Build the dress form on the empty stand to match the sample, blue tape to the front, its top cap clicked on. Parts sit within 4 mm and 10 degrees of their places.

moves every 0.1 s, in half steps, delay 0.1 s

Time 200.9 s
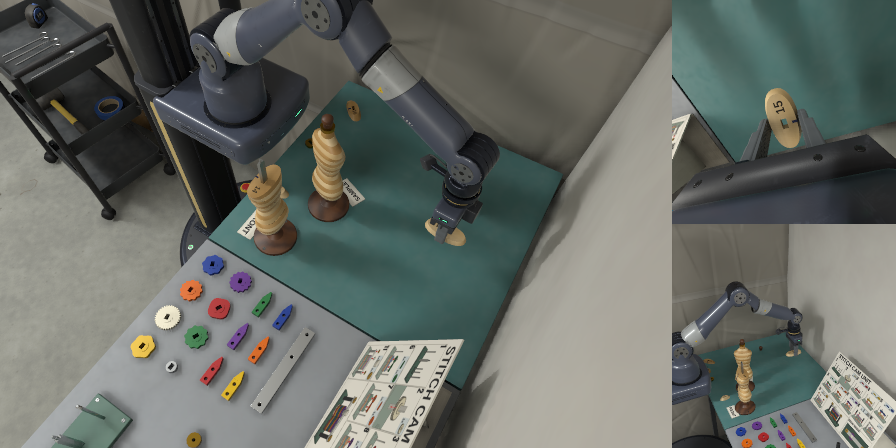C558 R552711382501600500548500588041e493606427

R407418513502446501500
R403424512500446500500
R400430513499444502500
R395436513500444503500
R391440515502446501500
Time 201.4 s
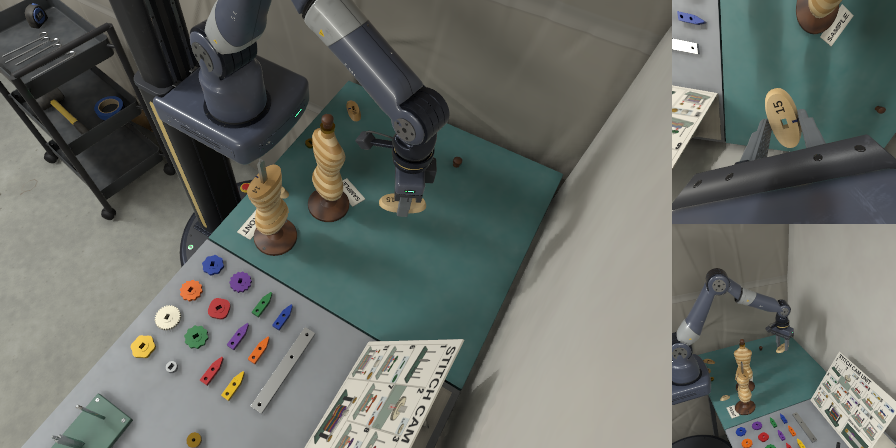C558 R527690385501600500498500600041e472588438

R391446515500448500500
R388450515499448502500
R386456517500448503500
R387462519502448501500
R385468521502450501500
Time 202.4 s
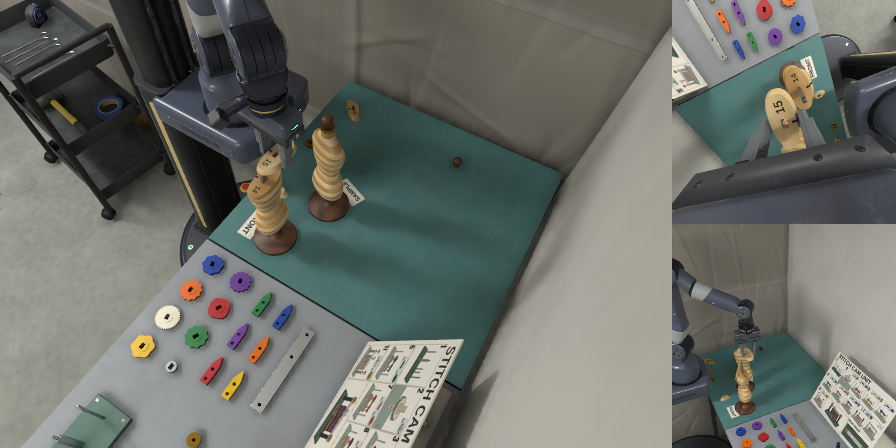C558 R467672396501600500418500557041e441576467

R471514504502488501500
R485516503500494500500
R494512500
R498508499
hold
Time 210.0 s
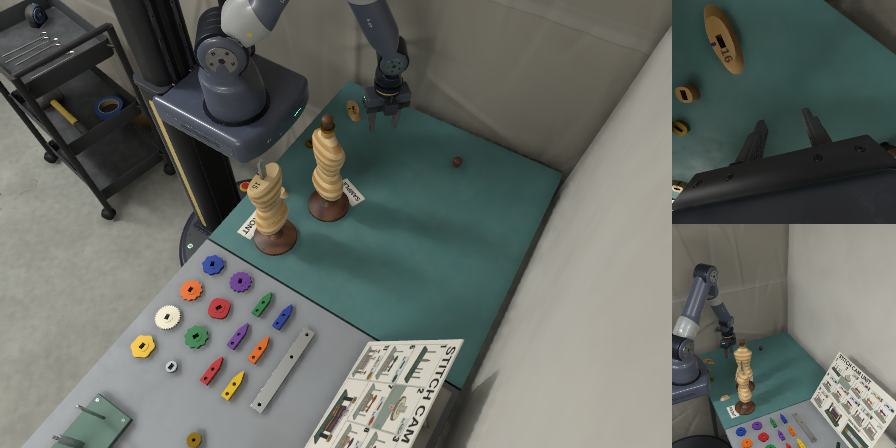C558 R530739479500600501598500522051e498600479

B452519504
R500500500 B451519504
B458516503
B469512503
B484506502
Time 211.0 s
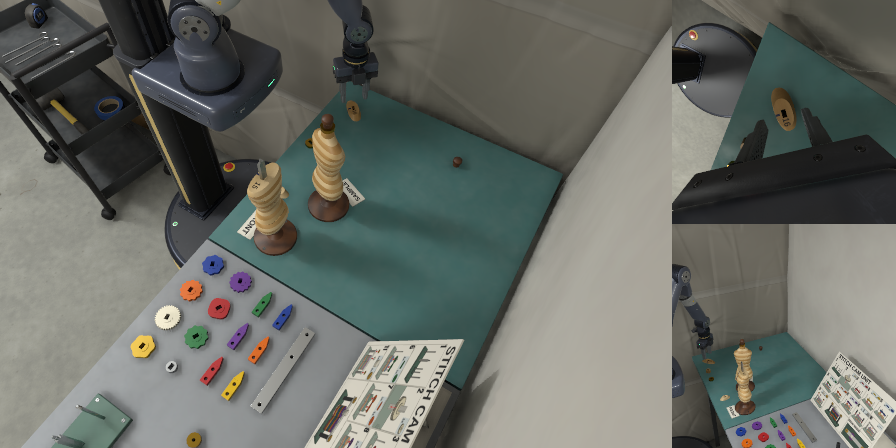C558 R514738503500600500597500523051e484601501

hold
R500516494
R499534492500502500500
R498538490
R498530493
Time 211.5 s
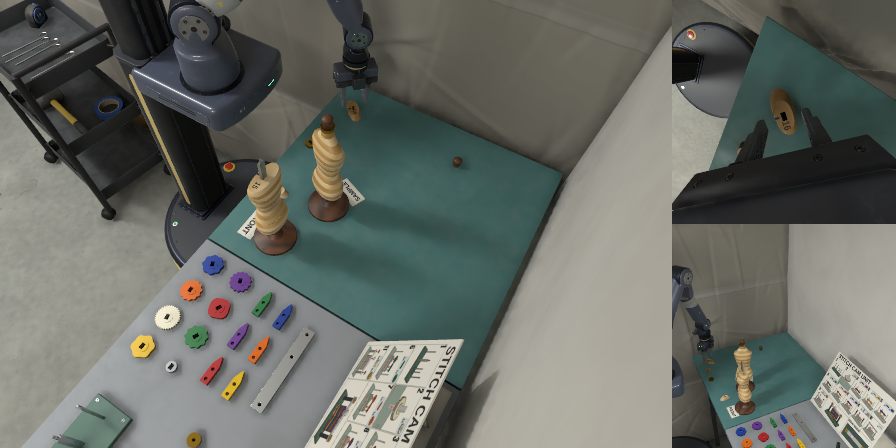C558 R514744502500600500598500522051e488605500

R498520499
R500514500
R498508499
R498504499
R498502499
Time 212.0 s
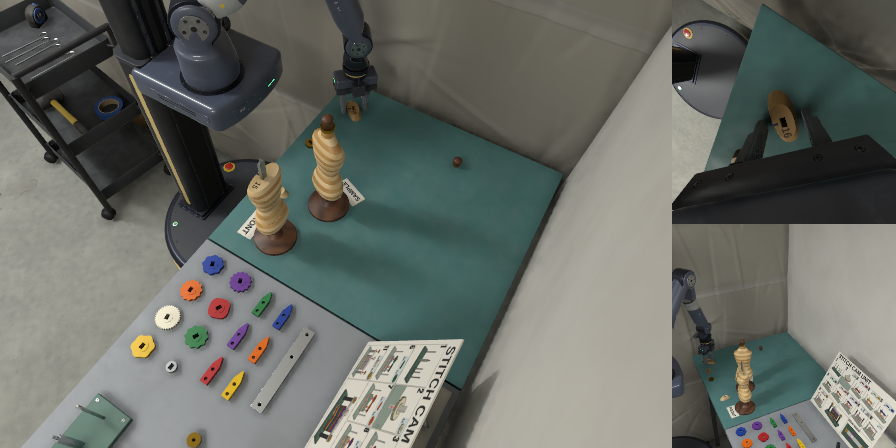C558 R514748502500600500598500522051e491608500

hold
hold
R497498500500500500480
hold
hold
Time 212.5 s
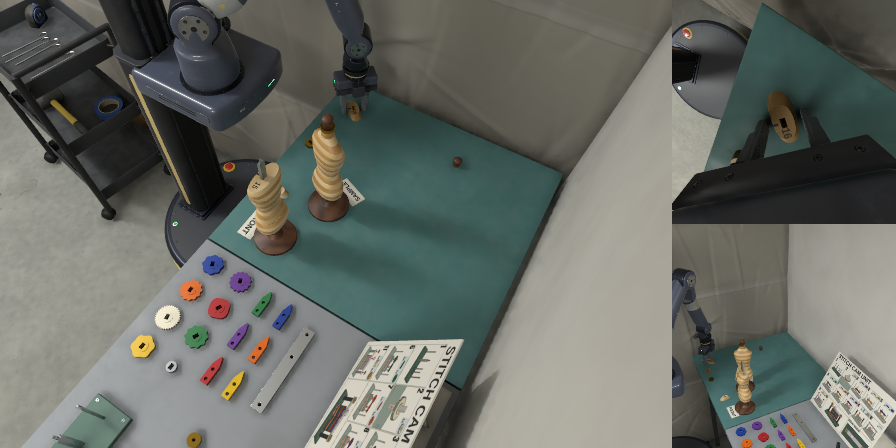C558 R514748502500600500598500522039e491608500

hold
R498496499
R498480496
R497460495500502500496
R495436488500504500500
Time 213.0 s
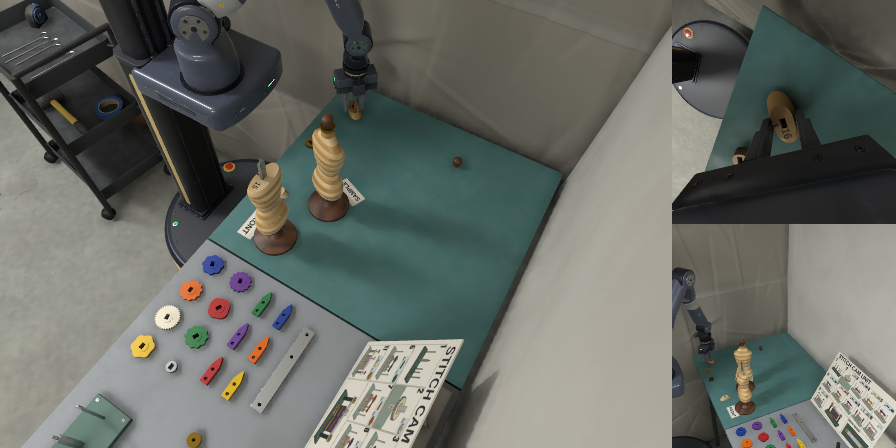C558 R514744501500600500598500521034e488605500

R491422479500504500500
R490430478502504501500
R491452479502506501500
R495476488
hold
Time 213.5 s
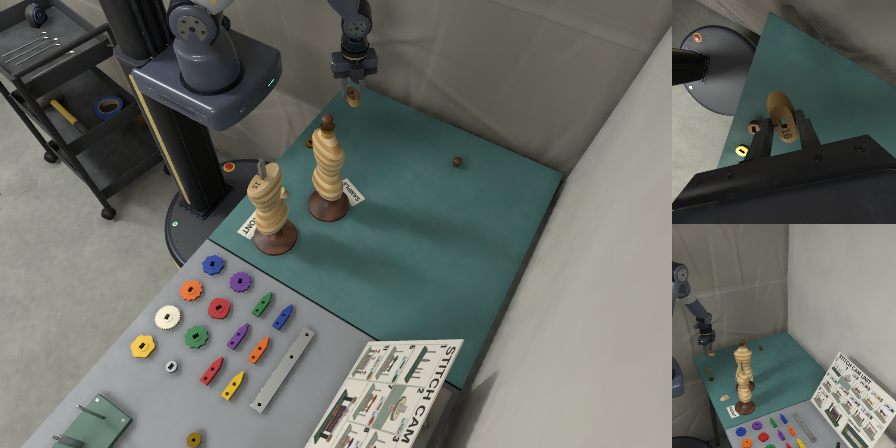C558 R512729497500600501599500517033e476594496

hold
hold
R494482492501502498500
R489462483501504498500
R480442462500510500500
R472428440500516500500
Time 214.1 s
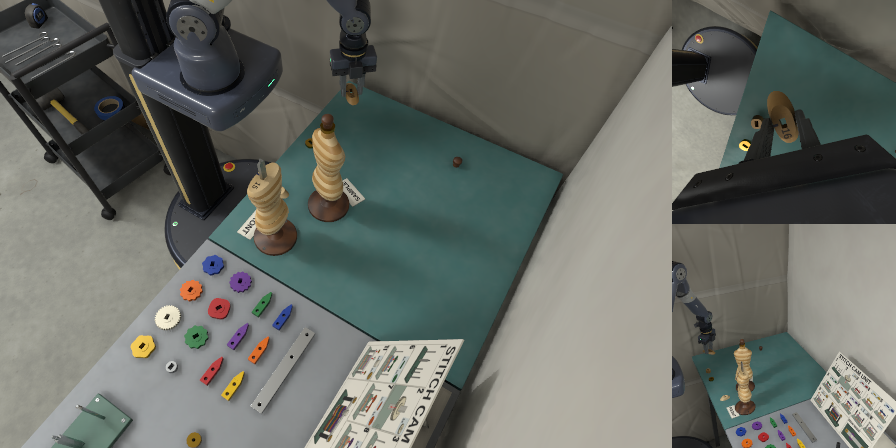C558 R511724494500600501599500515033e469589494

R464422425500518500500
R459420418502520501500
R456420416500522503500
R452422415499524502500
R450426413499522502500
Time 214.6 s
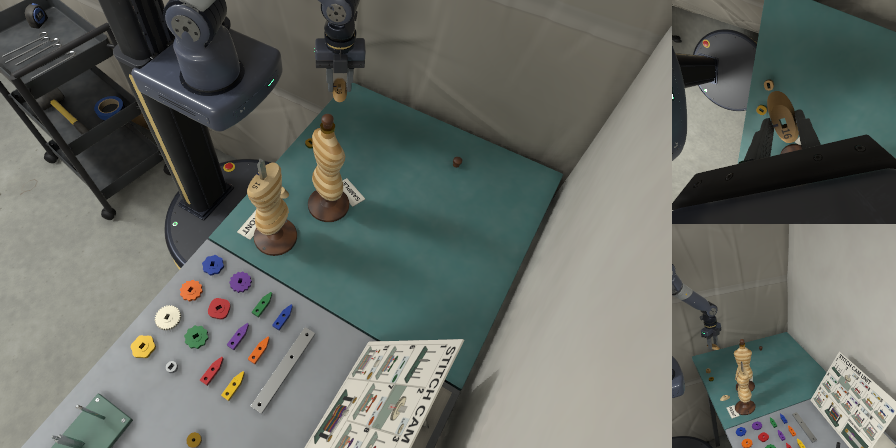C558 R501703473500600502600500496033e445580488

R446428412499522502500
R444430411499524502500
R445432407497524500500
R449440405499522502500
R452446402499522502500
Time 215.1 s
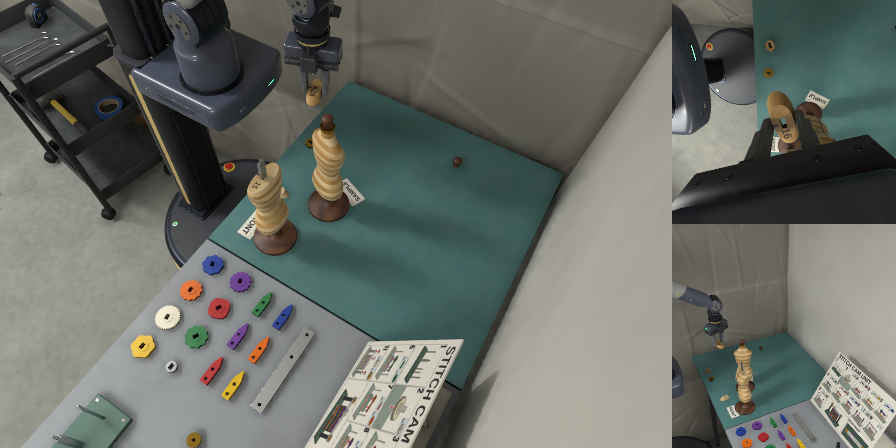C558 R486684449501600501597499475033e430577490

R457456396497522503500
R457464387497522503500
R456472384499520502500
R455476386497518500500
R457484390497516500500
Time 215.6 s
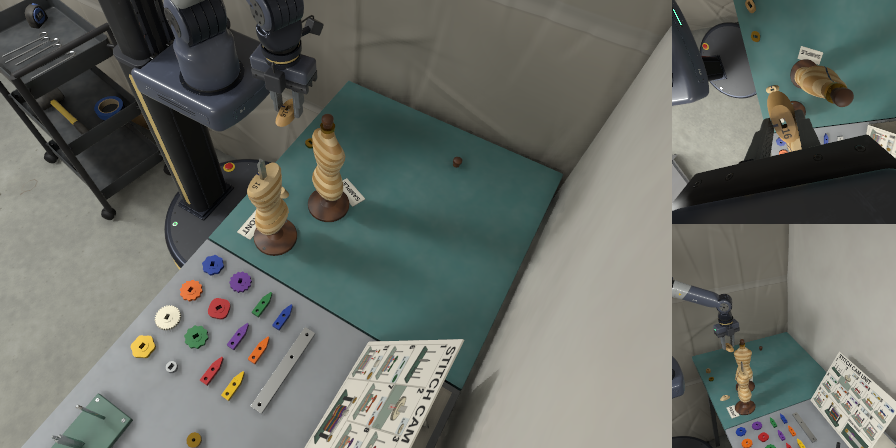C558 R475673421501600501590500456033e431578481

R459496400499514502500
R470508424499510502500
R479514448499506502500
R489516473
R494514485
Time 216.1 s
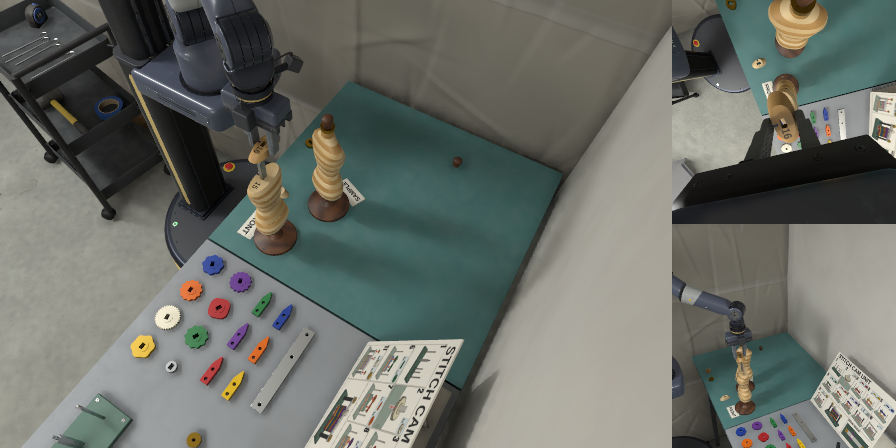C558 R466674400500600500585500448033e434581470

R498510493
R500506497
hold
hold
hold
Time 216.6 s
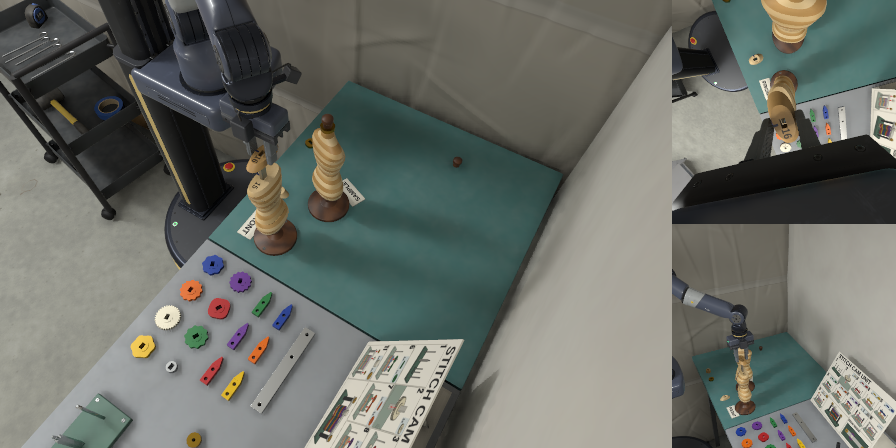C558 R466676399500600500585500448033e434582468

hold
hold
R500500503
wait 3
R495498496500502500500
R491498492
R492504494
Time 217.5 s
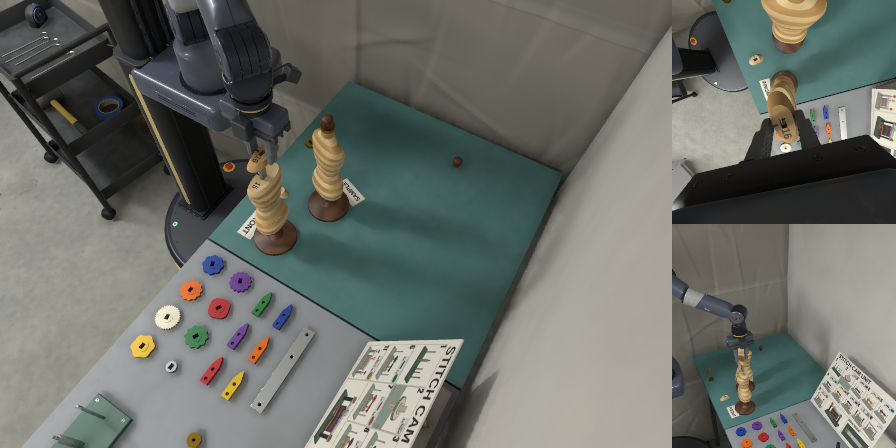C558 R465676398500600500585500447033e434582468

R494510498
R497516500
R498524499
R500538500
R499550502
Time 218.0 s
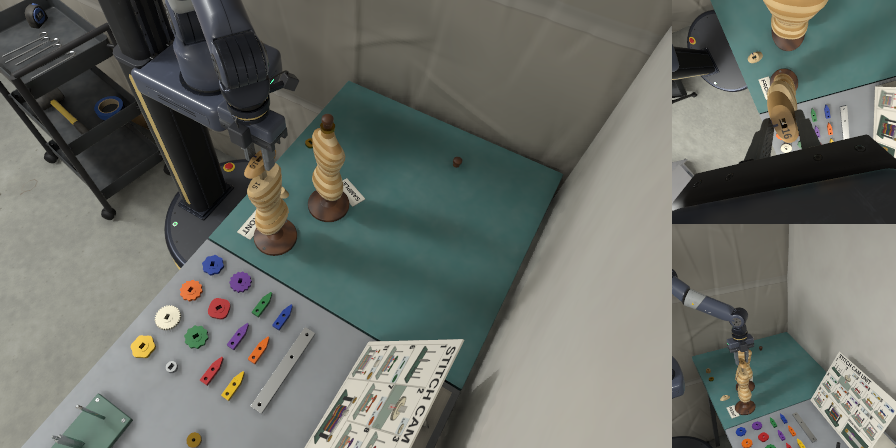C558 R465680398500600500585500447033e435583465

R499544502
R500530503
R500516503
R500510500500500500514
hold
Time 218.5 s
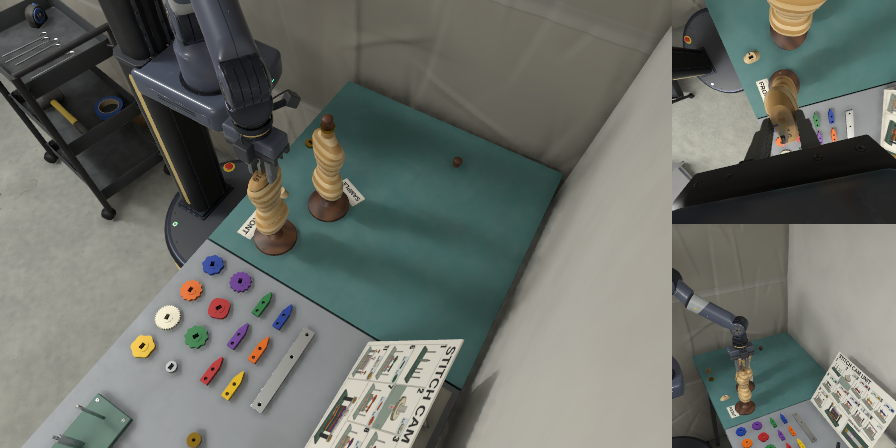C558 R465689398500600500585500447034e437584462

hold
hold
hold
hold
R501480508500504500500
R503462521500512500500
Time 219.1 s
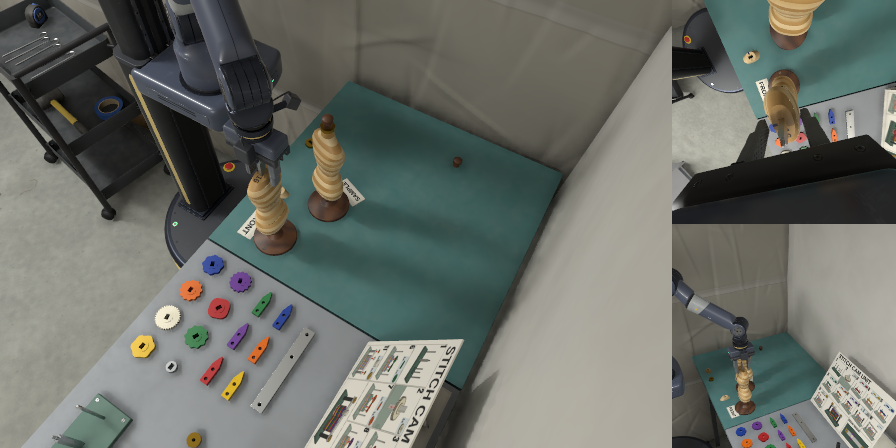C558 R465689398500600500584500446047e436584463

R501466548497532500500
R495482574497550500500
R483498580499562502500
R473514569500566503500
R481546560500566503500
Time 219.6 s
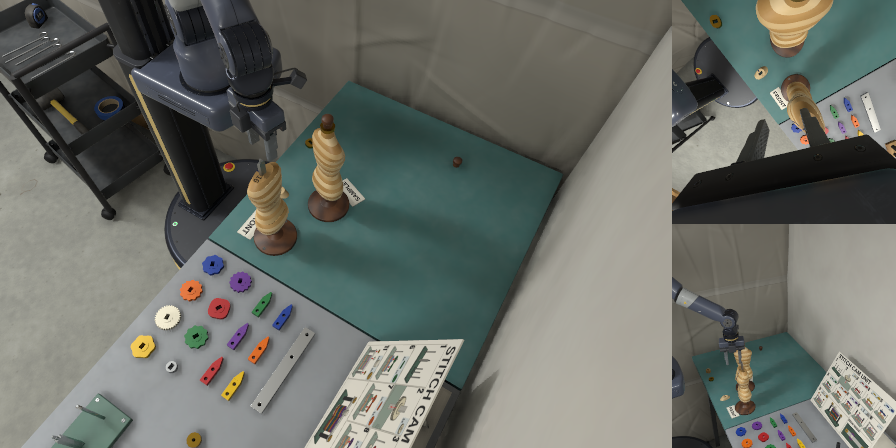C558 R462685415498600499551500414047e431579478

R494578553500566500500
R498598543501566496500
R498602533501566496500
R498608530501566496500
R500612528500562494500
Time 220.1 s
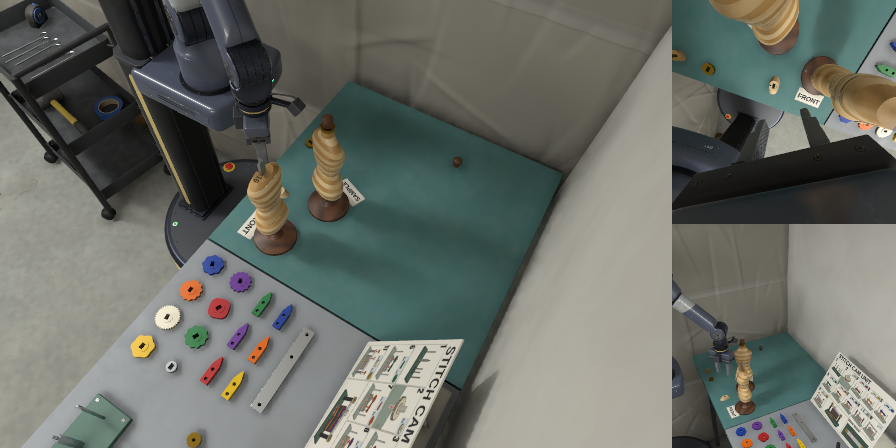C558 R461708425500600500497500400047e438582468

R508610522500552497500
R517606517500540500500
R518588513500526503500
R512562508499514502500
R506538502500508500500
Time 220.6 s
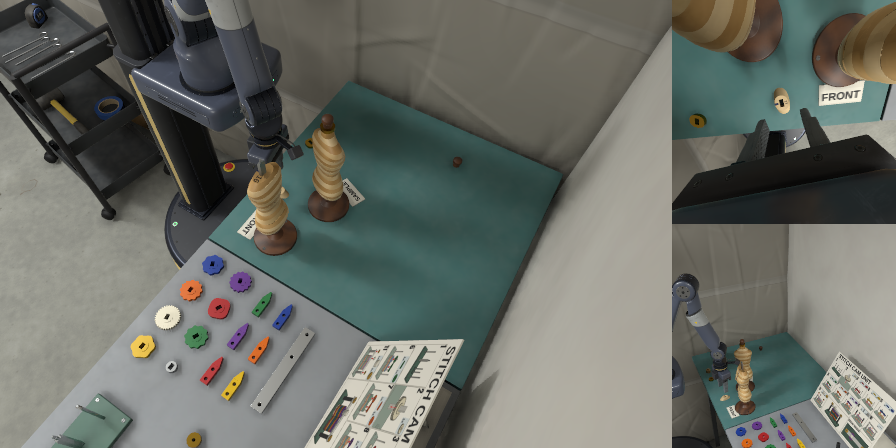C558 R464736430500600500459500409047e452596449

R502524501
R500514500
R500506500
hold
hold
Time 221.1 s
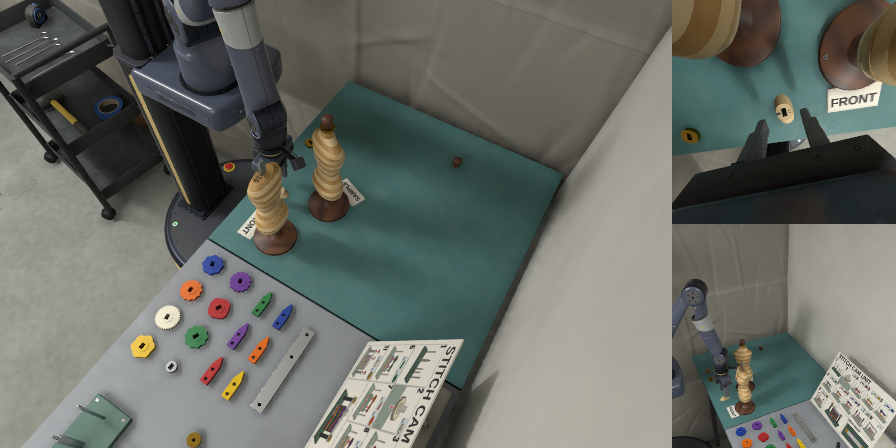C558 R465740430500600500458500409047e455599446

R499520502500502500500
R499540502500504500500
R498538499
R498526499
R497516500
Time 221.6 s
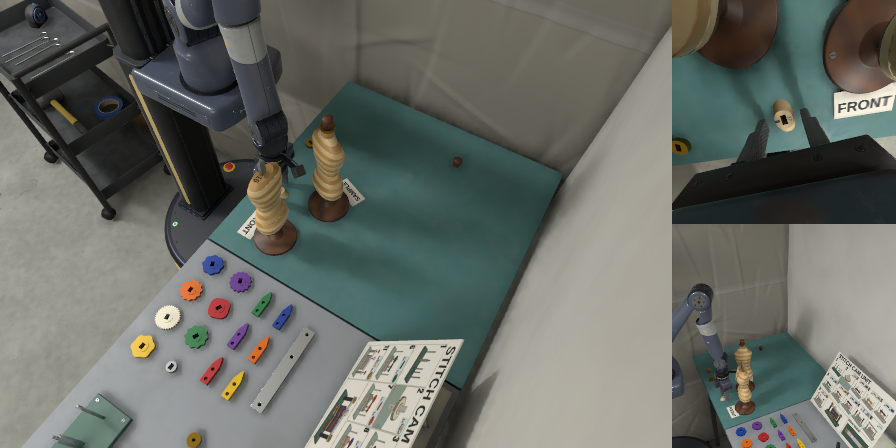C558 R465748430500600501456500410047e458605440

R499508502498500499477
R500502500
R499500502500500500500
hold
hold
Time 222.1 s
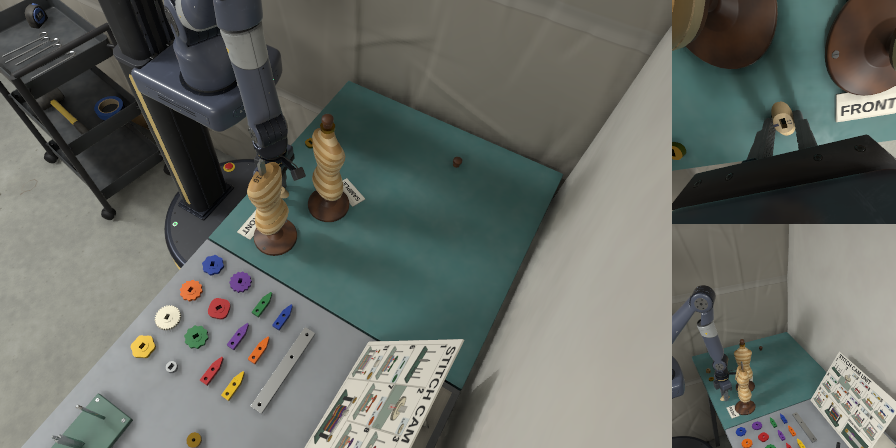C558 R465749430500600500456500410028e459606439

hold
R499496502500500500495
R494476500
R486452501498498499500
R459432505498494496500
R438424508498490496500
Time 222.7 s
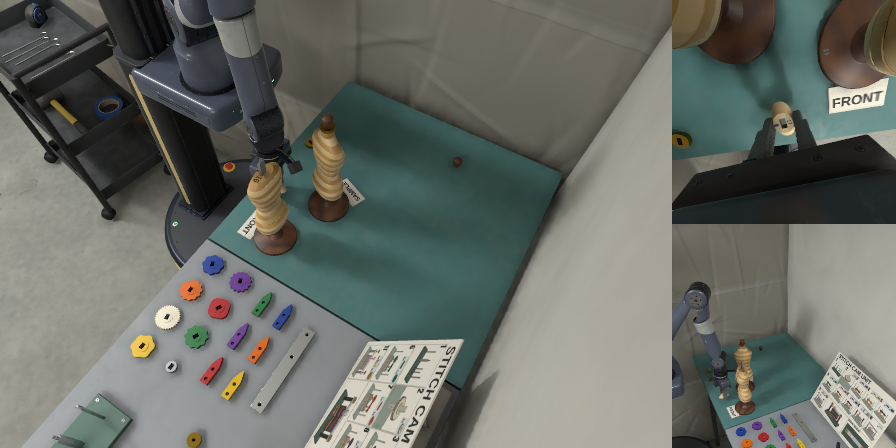C558 R461740431502600499458500409028e451598445

R438436508498490496500
R452458507498490496500
R475480502498492499500
hold
hold
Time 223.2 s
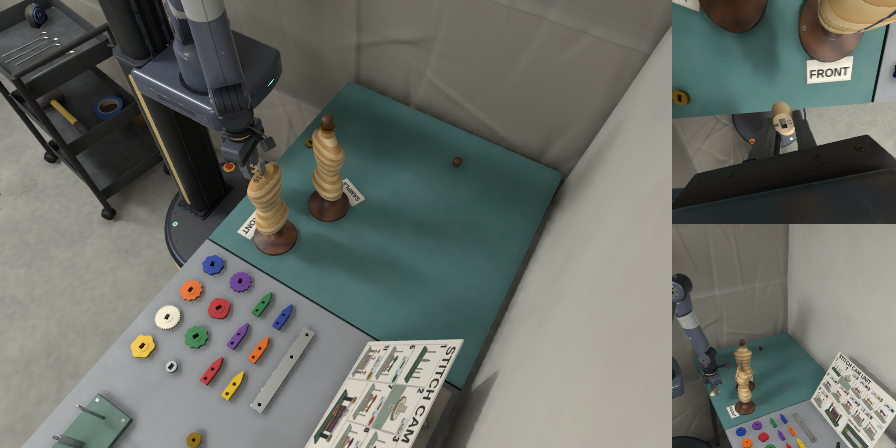C558 R450730432504600498465500406028e440589453

hold
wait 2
R500476494500494500500
R503450487500486500500
R509420477500470500500
R516400466502454501500
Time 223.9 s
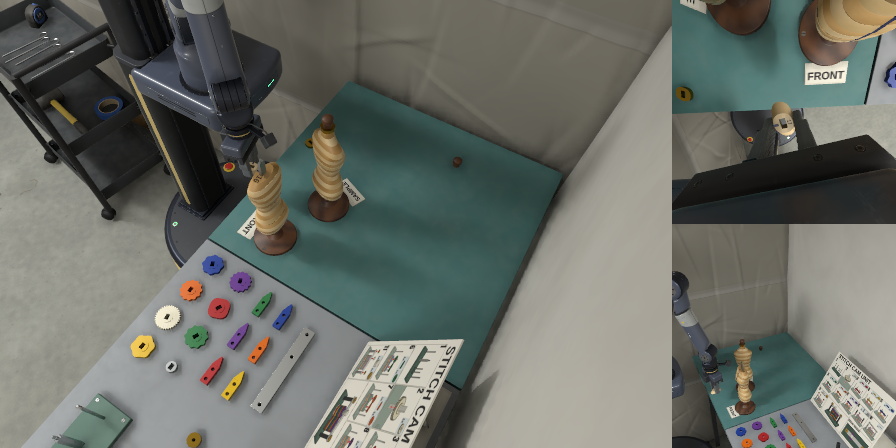C558 R451723430504600498472500404028e436584462

R519386461502442501500
R524382460500436503500
R522378458500434503500
R521382457500434503500
R520390454500432503500
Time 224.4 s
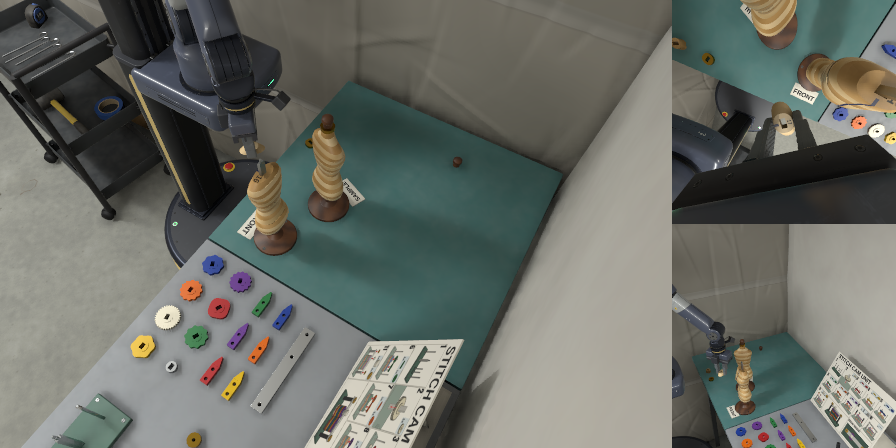C558 R457688418502600500533500406028e429578480

R524404450500430503500
R529426441499432502500
R530452434499438502500
R528482440499450502500
R523508454499466502500
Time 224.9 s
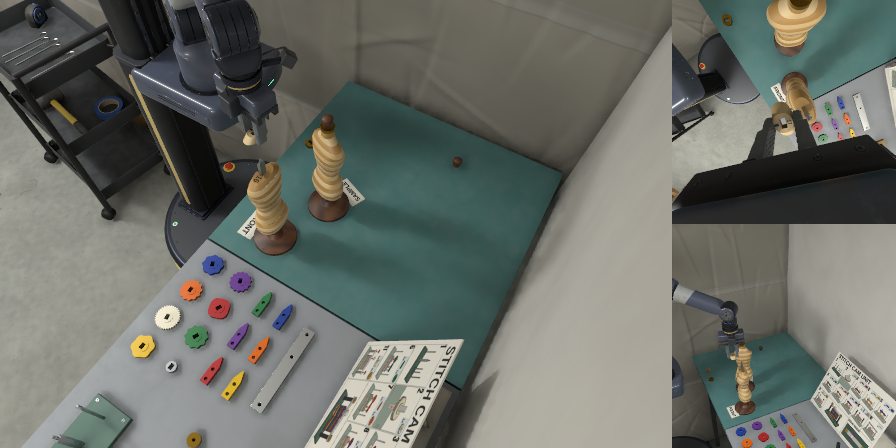C558 R464671404500600500578500437028e432580474

R513520472498482499500
R505520488498492499500
R500514497
R498508499
hold
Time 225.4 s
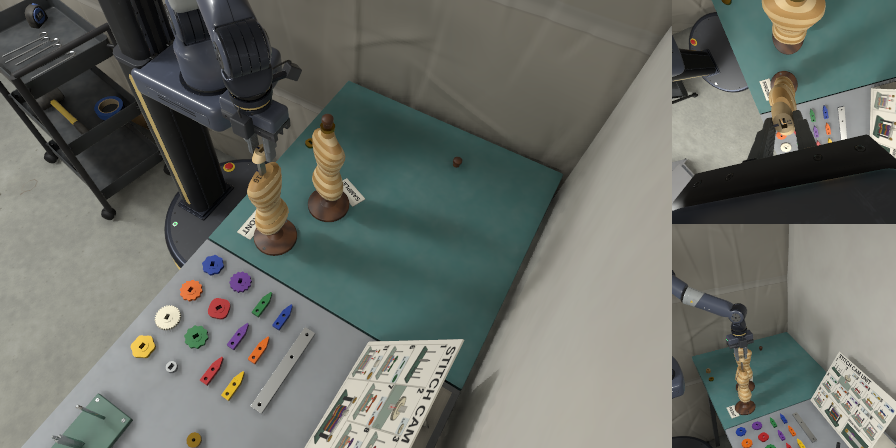C558 R466675399500600500585500447028e434581469

R499502502
hold
hold
R494500495
R489502491
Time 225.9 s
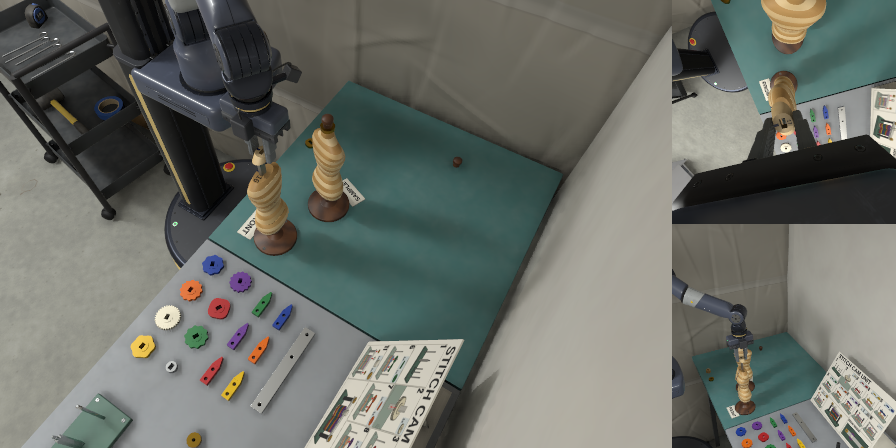C558 R466676399500600500585500447028e434581469

R491506492
R495510496500498500500
R497516500
R499522502500500500500
R499532502
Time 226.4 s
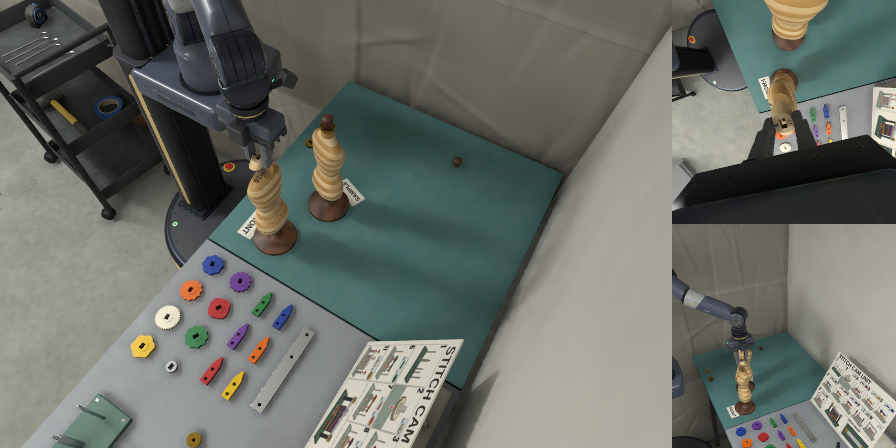C558 R464679398500600500585500448028e434582467

R499540502
R499534502
R499524502
R500514500
R500508500500500500515
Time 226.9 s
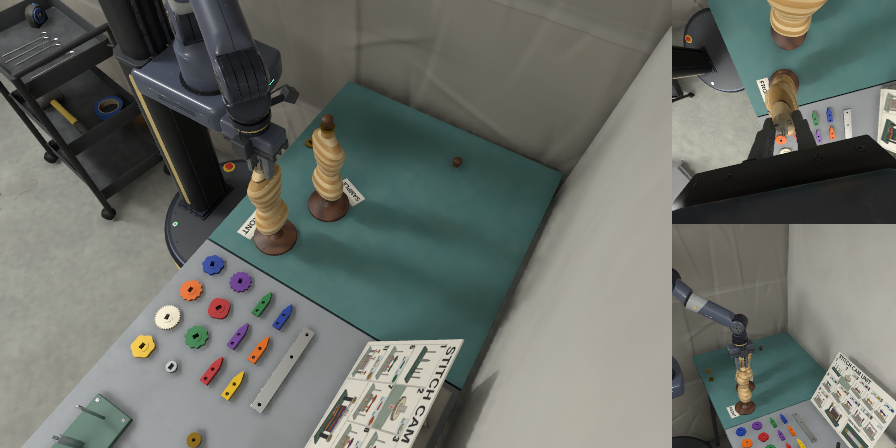C558 R464687397500600500585500448028e436584463

R500502500500500500514
hold
hold
R499500502
hold
hold
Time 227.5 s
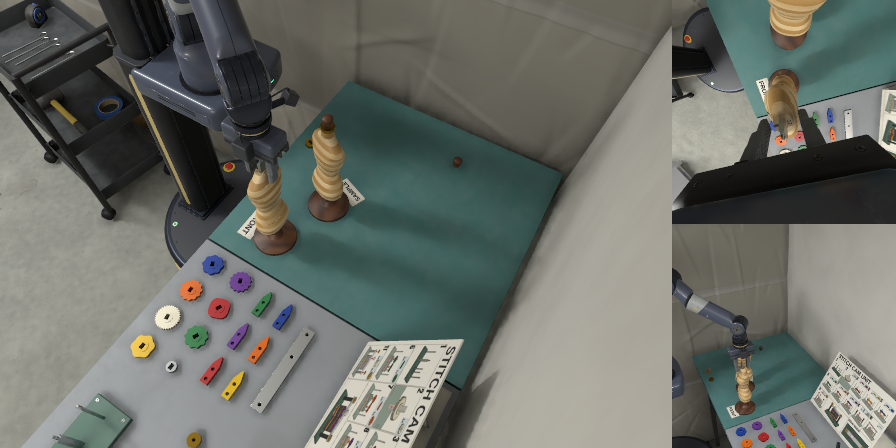C558 R464688398500600500585500448042e436584463

hold
R504480511501500498500
R509464526504500498500
R521466559510500495500
R532478592516498490500
R539494612519498487500
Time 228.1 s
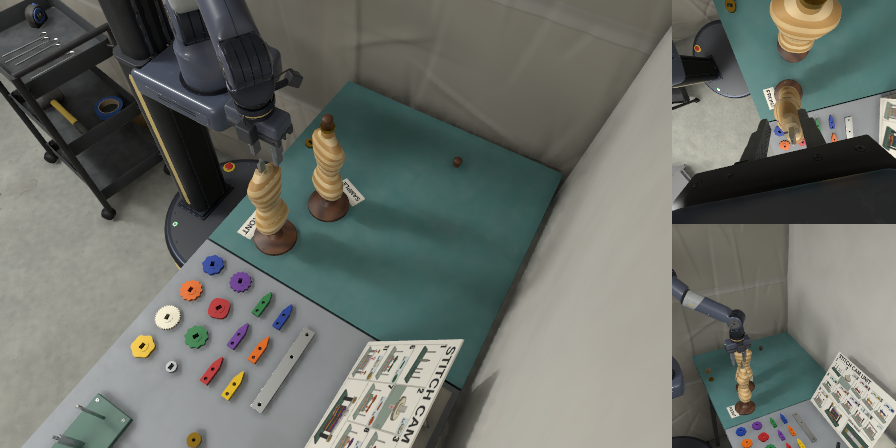C558 R469682410504600507585500448042e434581471

R541508616520498488500
R542518617522498487500
R545526620523498485500
R542534614524498487500
R541542613524498487500
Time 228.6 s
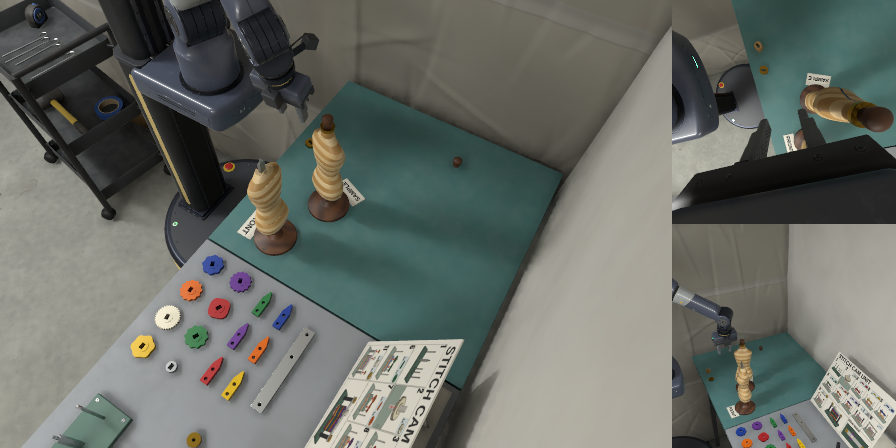C558 R481687441515595526586500450042e433579480

R538554610524498487500
R537564608526498485500
R534574599524498484500
R527580591523500485500
R523590585523500488500
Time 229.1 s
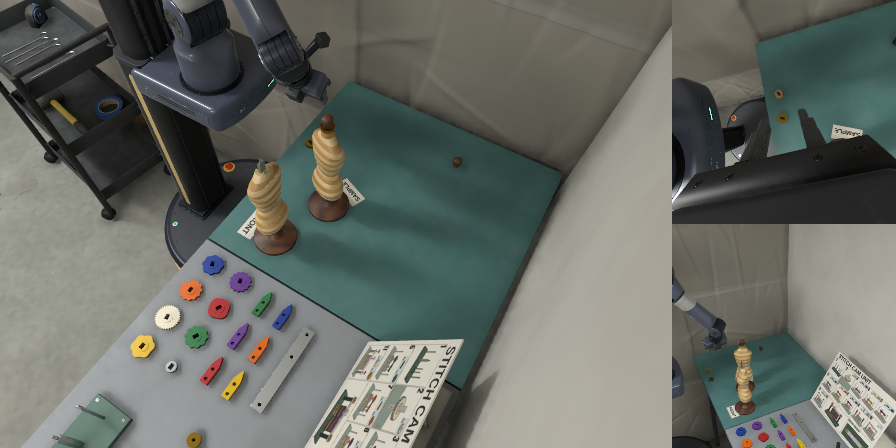C558 R490705469526585546587500451042e445583473

R521598578522500487500
R517604567520500488500
R513602556519500490500
R509584536513500490500
R502560520508502494500
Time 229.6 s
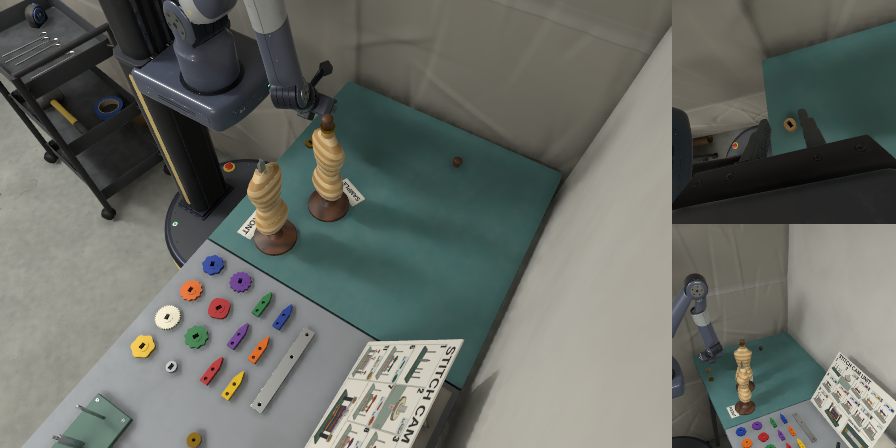C558 R495732486534572561588500452042e471604453

R499538510
R499522504501500498500
R499512502
R497508500
hold
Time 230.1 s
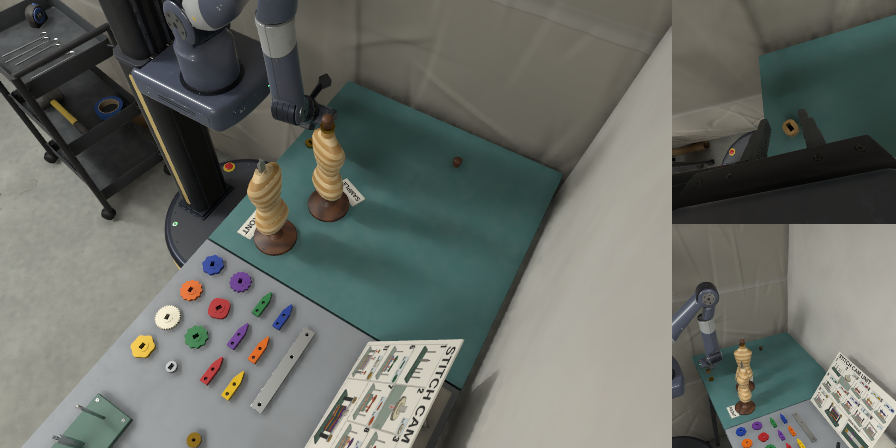C558 R495737487535571562587500451042e476611449

hold
hold
R502516501500502500500
R506534502
R506536502
R502530501
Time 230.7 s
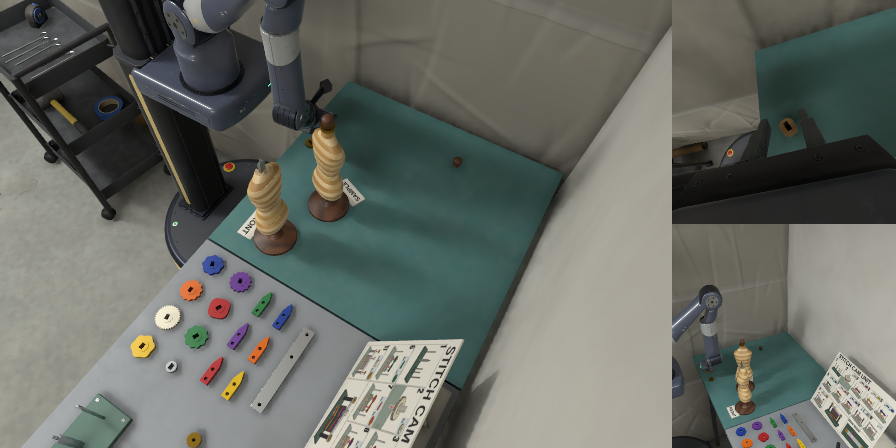C558 R496743487535571562587500451042e480617447

R499522502
R497514500
R497508500
R497504500
hold
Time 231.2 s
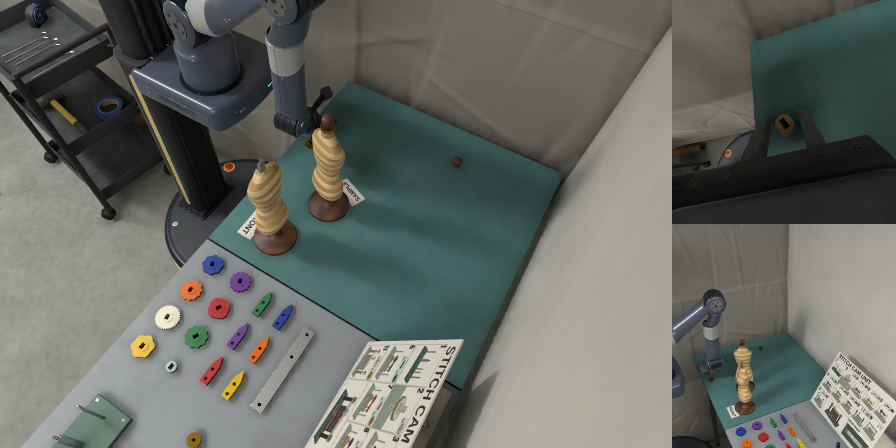C558 R496747487535571562587500451042e482621445

hold
R500500500500500500480
hold
hold
hold
hold
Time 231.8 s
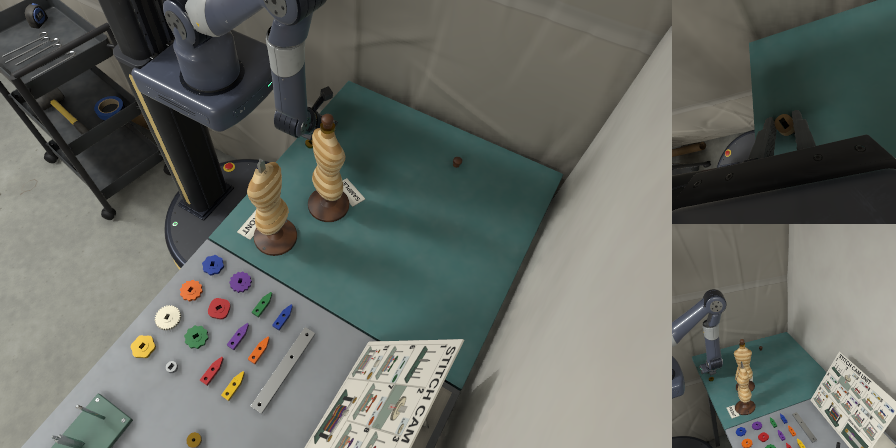C558 R496747487535571562587500451026e482621445

hold
R497496500500500500494
R497482500
R498462496
R498438490501502498500
R497422485501504498500
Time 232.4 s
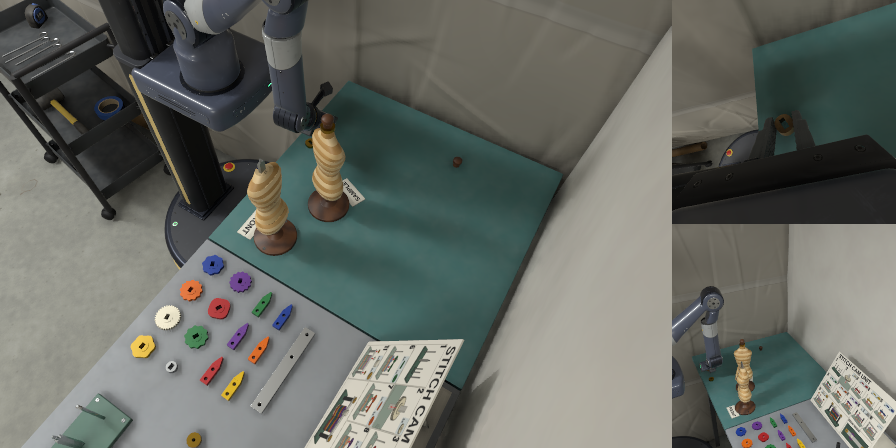C558 R496739486536570561587500450025e477613448

R494432482
R494454485
R498476490
hold
hold
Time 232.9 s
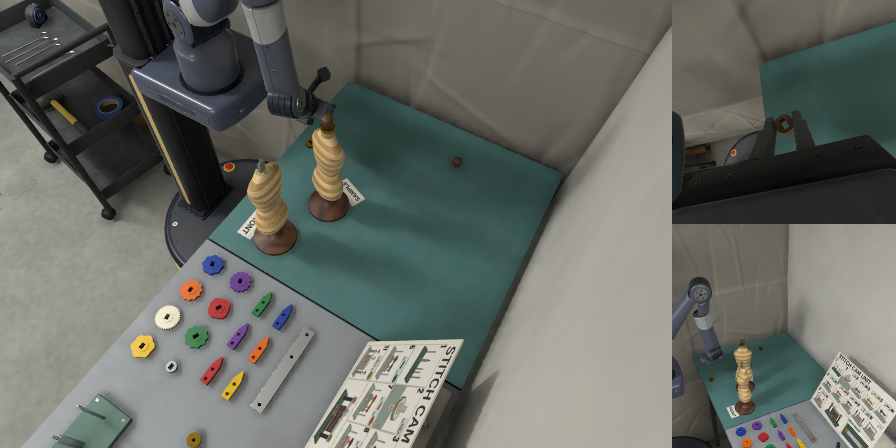C558 R495728483536570561586500449025e468603452

hold
R497480495501502498500
R493458484
R488432464501504498500
R484416447503506500500
R482408435503508500500
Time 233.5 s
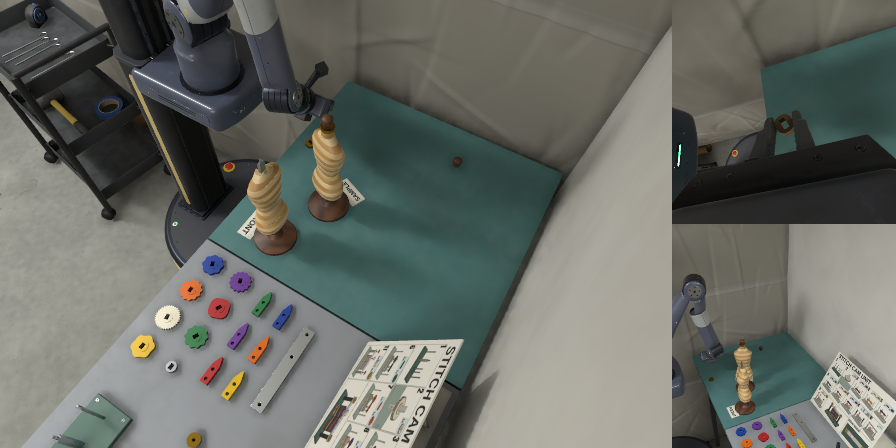C558 R493715476539569561584500446025e456593457

R480406428500510500500
R476408420500510500500
R475414416500510500500
R471422410500510500500
R468430410500510500500
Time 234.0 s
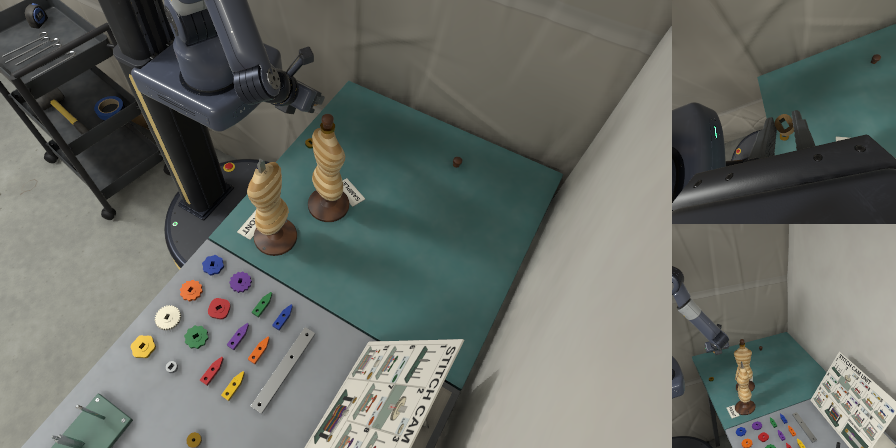C558 R487691454545569557579499438025e437583466

R467436406502512501500
R465440402499512502500
R462444397499512502500
R459450394500512500500
R458458391500512500500
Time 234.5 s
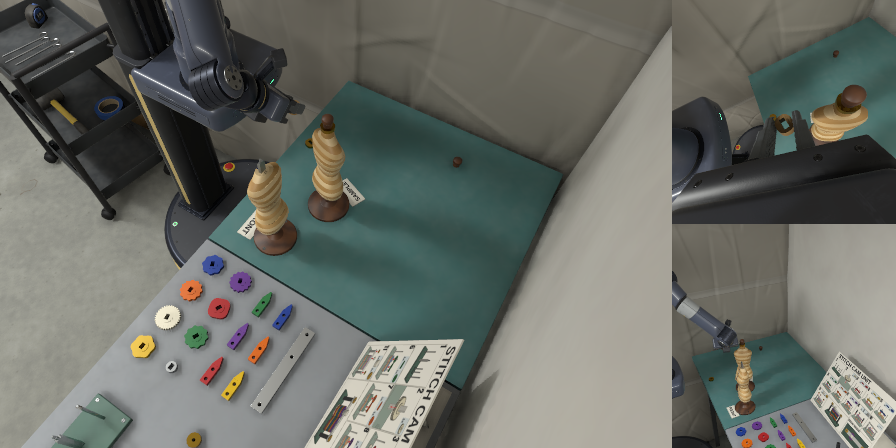C558 R478676430550570551572500430025e430583462

R459466394499512502500
R462476400499512502500
R465486408500512500500
R473502430500508500500
R481514455498504499500
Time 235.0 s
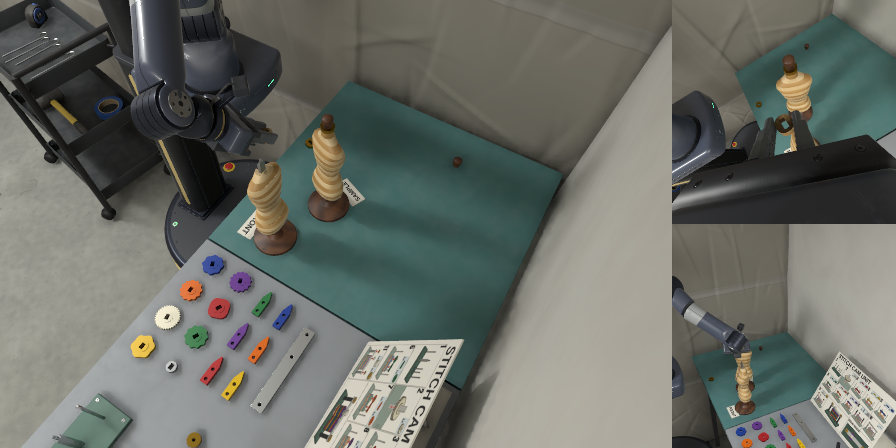C558 R467669403555570546564501423025e427589449

R491518477
R496516489499502502500
R498510496
R499506502
R500502503
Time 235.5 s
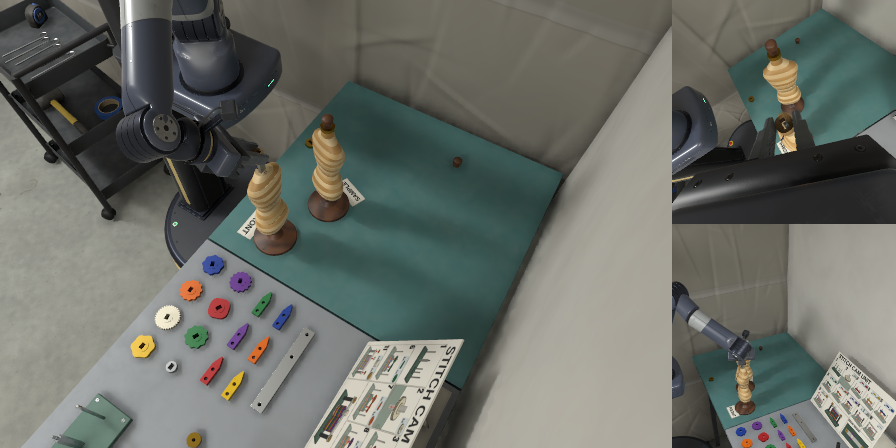C558 R465673398555571544563500422025e426592446

hold
hold
R502504504
R505510507
R503516505
R500520503
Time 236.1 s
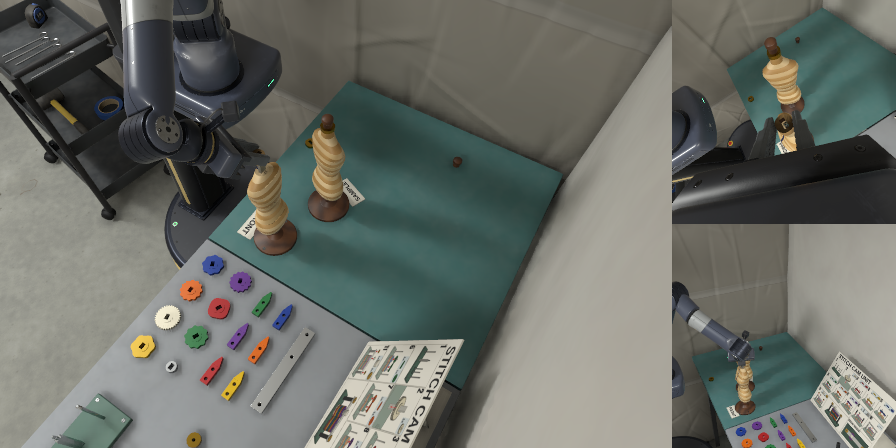C558 R466675398555571544563500422025e427592446

R499524502
R500526503
R502522501
R502516501
R500510500
